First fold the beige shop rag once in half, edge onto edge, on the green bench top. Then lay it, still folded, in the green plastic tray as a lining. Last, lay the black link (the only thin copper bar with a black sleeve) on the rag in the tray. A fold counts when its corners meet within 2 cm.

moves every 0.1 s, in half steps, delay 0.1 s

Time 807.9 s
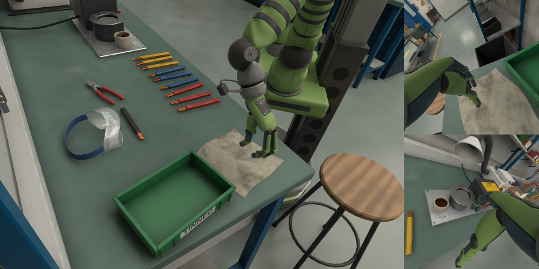C543 R458598574500600500402500521118t515472641i523610644m506610644e574529599 L544634381495600505429493570033t515482647i523435644m506433644e586523454

Lt499500500i500501500m500502500
hold
hold
Lt500502500i500499500
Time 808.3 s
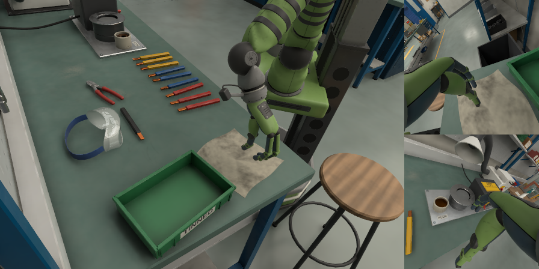C543 R458598574500600500402500521118t515472641i523610644m506610644e574529599 L545635380495600505426493567030t515481647i523437644m506436644e586524452

hold
L503496503
L506494503
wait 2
L501498501
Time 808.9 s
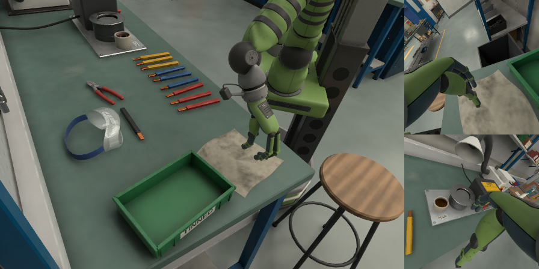C543 R458598574500600500402500521118t515472641i523610644m506610644e574529599 L545635380495600505427493567031t515482647i523436644m506436644e586524453

hold
L501504501
L507524504
L513546504
L513552504
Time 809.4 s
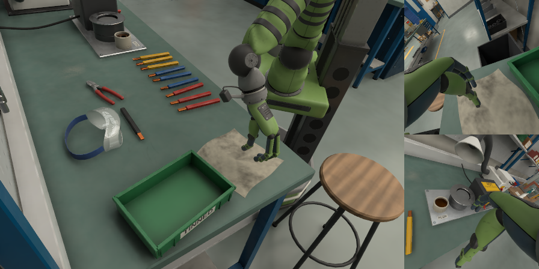C543 R458598574500600500402500521118t515472641i523610644m506610644e574529599 L545638380495600505427493568031t515482647i523436644m506436644e586524452

L510544501
L506534503
L506526503
L504522501
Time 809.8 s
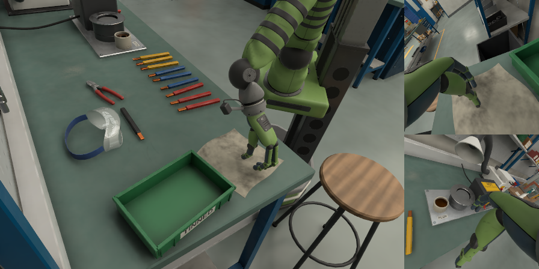C543 R458598574500600500402500521118t515472641i523610644m506610644e574529599 L547646380495600505427493568031t515482647i523436644m506436644e585527448

L503522500
L501522501
L500528503
L500528503t501498500i501498502m500498501
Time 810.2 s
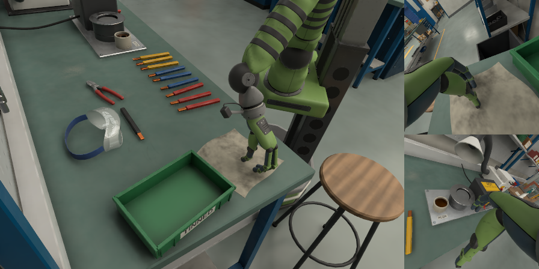C543 R458598574500600500402500521118t515472641i523610644m506610644e574529599 L547648380495600504426494567031t514484646i523438642m506438643e584528445

Lm500498501
Lt501494501i500499501m500500501
Lt501490501i500501500m500501500
Lt501489501i500502500
L502520504
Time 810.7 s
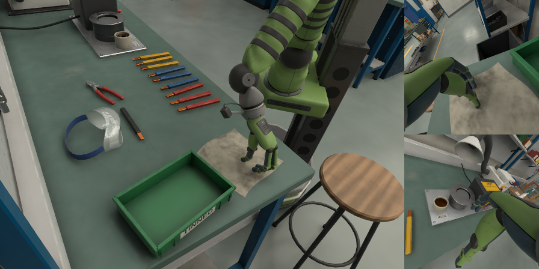C543 R458598574500600500402500521118t515472641i523610644m506610644e574529599 L547649380494600504427493568028t513483646i522441642m506440642e584528445

L506512503t502491501i500500501m500500501
L513504498500502497500t502494500i500498501
L518500492500506497500t502495500
L529498484499512499500t501496500i500497501
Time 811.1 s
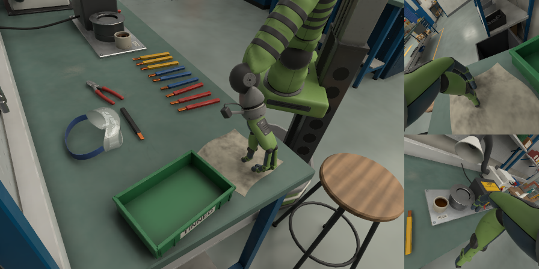C543 R457598574500600500402500521118t515472641i523610644m506610644e574529599 L547648380494600505427492568025t514481646i522441642m506440642e584528446

L542500473499520499500i500499501m500500501
L550500467499526499500
L553500464500528500500
L550500464500528500500m500501500
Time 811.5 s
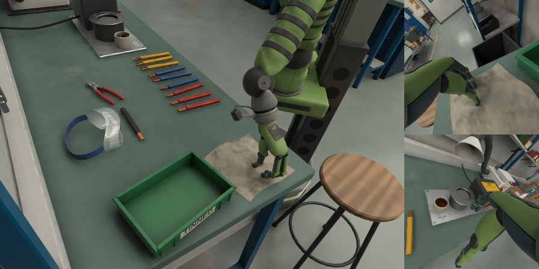C543 R458598574500600500402500521118t515472641i523610644m506610644e574529599 L554648374495600506437493577024t515479647i522440643m506440643e586526448

L548500466499526499500
L537492472500520500500t501500500m500500501
L521476481i501499501m500499500
L505470474503502503500t500506500i501494501m500494500
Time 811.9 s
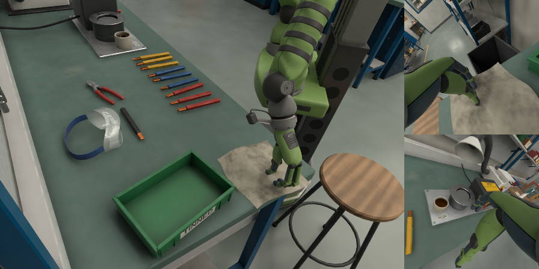C543 R458598574500600500402500521118t515472641i523610644m506610644e574529599 L562648368496600507449492586023t515478647i522440643m506440644e587525449

L497476459504496504500t500502500i500497501m500497500
L495490444506494505500t500505500i500495500m500494500
L495496438509494505500t500501500i500499500m500499500e503526450
L495494444509496505500t500506500i500495500m500494500
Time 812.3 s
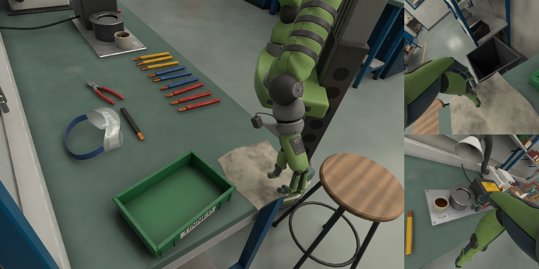C543 R458598574500600500402500521118t515472641i523610644m506610644e574529599 L561644360494599510448488584032t515482647i523435644m506435644e587527446

L499494452506496505500
L498496468504498504500i500496500
hold
hold
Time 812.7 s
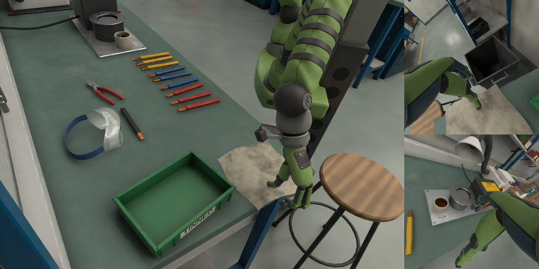C543 R458598574500600500402500521118t515472641i523610644m506610644e574529599 L560644352491598515446483583042t515488647i523431644m506430644e588531439

hold
L500510500507500507500
L497524497517500514500i500501500
L497534494525500518500m500501500
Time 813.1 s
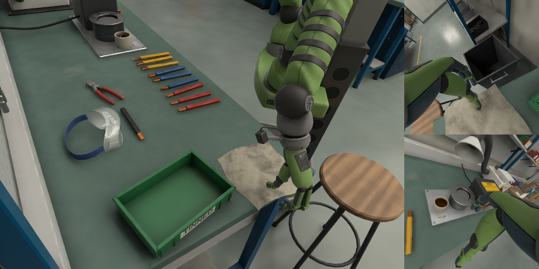C543 R458598574500600500402500521118t515472641i523610644m506610644e574529599 L560645352488598518447479582042t515488647i523430644m506430644e588532438

R503498500 L497534497527500518500t500498500i500503500m500503500
L499522501523500516500m500501500
L500510503519500512500t500495500i500503499m500501499
L502502504514500511500i500505500m500504500
